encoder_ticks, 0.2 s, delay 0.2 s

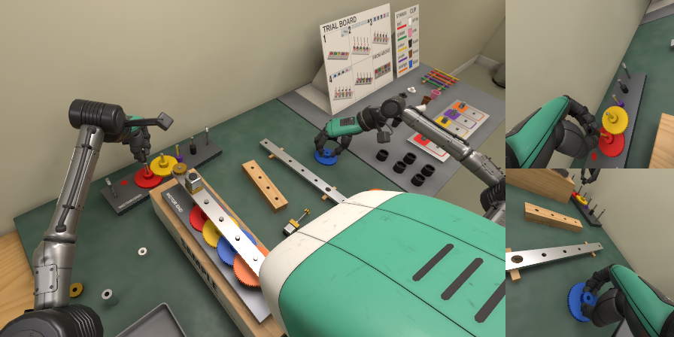R joints 106 100 -75 109 113 -64 -31, 498 -409 22, 3 3 -100, 80 60 4, 16, tips 15 33 124, 24 64 126, 6 66 125, -10 40 60, -21 40 54. L joints 117 25 -71 67 81 -75 9, 714 69 114, 0 0 -100, -84 54 0, 8, tips 14 -32 124, 24 -54 125, 6 -57 125, -10 -43 56, -22 -41 51. Torso joints 81. Base. Camera 201 189 621, 48 -46 -75, -62 -78 8
3257,3181,1193,3284,3336,1317,1701,16,15,33,124,24,64,126,6,66,125,-10,40,60,-21,40,54,3384,2337,1240,2814,2964,1192,2151,8,14,-32,124,24,-54,125,6,-57,125,-10,-43,56,-22,-41,51,81,0,0,2048

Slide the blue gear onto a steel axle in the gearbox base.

3261,3179,1204,3281,3338,1303,1706,2,16,38,123,23,60,125,6,64,125,-10,41,58,-21,41,52,3384,2337,1240,2814,2964,1193,2151,0,16,-43,121,22,-48,123,6,-52,123,-11,-43,56,-21,-41,51,81,0,0,2048
